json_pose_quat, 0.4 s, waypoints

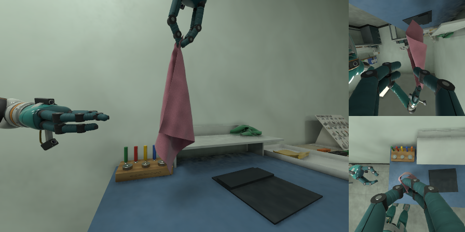R 523 -20 1314, 32 19 -93, 37 -93 -6, 0, tips 0 -5 146, 12 -1 146, -12 2 147. L 474 186 1098, 0 -100 -7, 98 -1 19, 25, tips 0 22 145, 12 -20 146, -12 -21 146. Base. Head 0 0. Camera 198 0 1106, 100 0 0, 0 -100 0
{"right": {"position": [0.523, -0.020, 1.314], "rotation": [0.065, -0.966, -0.179, -0.176], "gripper": 0.000, "thumb": [0.000, -0.005, 0.146], "index": [0.012, -0.001, 0.146], "middle": [-0.012, 0.002, 0.147]}, "left": {"position": [0.474, 0.186, 1.098], "rotation": [0.528, 0.562, 0.466, -0.434], "gripper": 0.025, "thumb": [0.000, 0.022, 0.145], "index": [0.012, -0.020, 0.146], "middle": [-0.012, -0.021, 0.146]}, "base": [0.000, 0.000, 0.000], "head": [0.000, 0.001]}

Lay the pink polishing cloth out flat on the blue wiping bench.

{"right": {"position": [0.524, -0.022, 1.318], "rotation": [0.024, -0.932, -0.315, -0.178], "thumb": [0.000, 0.011, 0.137], "index": [0.012, -0.011, 0.141], "middle": [-0.012, -0.012, 0.140]}, "left": {"position": [0.472, 0.171, 1.082], "rotation": [0.546, 0.514, 0.452, -0.482], "gripper": 0.026}}
